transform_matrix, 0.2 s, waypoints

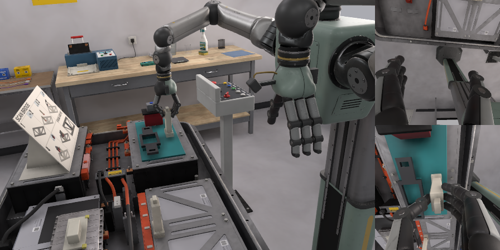R 469 -423 237, 0 0 -100, -100 -1 0, 19, tips 0 -19 144, 23 17 146, 0 17 147, -23 17 146. L 310 273 436, 0 -1 -100, 0 -100 1, 126, tips 0 76 145, 23 -74 147, 0 -74 147, -23 -74 147. Base. Camera 637 835 741, -18 -90 -41, -97 22 -6
right matrix: 0.006 -1.000 -0.003 0.469 -1.000 -0.006 0.004 -0.423 -0.004 0.003 -1.000 0.237; gripper: 0.019; thumb: 0.000 -0.019 0.144; index: 0.023 0.017 0.146; middle: 0.000 0.017 0.147; ring: -0.023 0.017 0.146
left matrix: 1.000 0.001 -0.004 0.310 0.001 -1.000 -0.008 0.273 -0.004 0.008 -1.000 0.436; gripper: 0.126; thumb: 0.000 0.076 0.145; index: 0.023 -0.074 0.147; middle: 0.000 -0.074 0.147; ring: -0.023 -0.074 0.147
base: 0.000 0.000 0.000

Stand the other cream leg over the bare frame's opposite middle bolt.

right matrix: 0.006 -1.000 -0.004 0.466 -1.000 -0.006 0.003 -0.409 -0.003 0.004 -1.000 0.252; gripper: 0.004; thumb: 0.000 -0.003 0.138; index: 0.023 0.008 0.143; middle: 0.000 0.007 0.143; ring: -0.023 0.010 0.144
left matrix: 1.000 0.001 -0.004 0.309 0.001 -1.000 -0.008 0.273 -0.004 0.008 -1.000 0.436
